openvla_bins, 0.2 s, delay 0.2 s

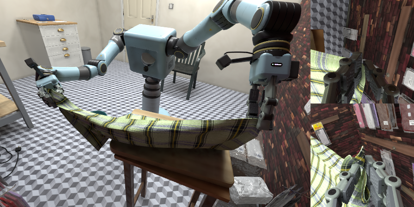R -322 -10 471, 60 47 -65, -79 49 -37, 3. L 225 47 312, -14 99 -3, -25 -6 -97, 2. Camera 1174, 7 -84 -54

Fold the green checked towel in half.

128 128 128 128 128 128 0 128 128 128 128 128 128 0
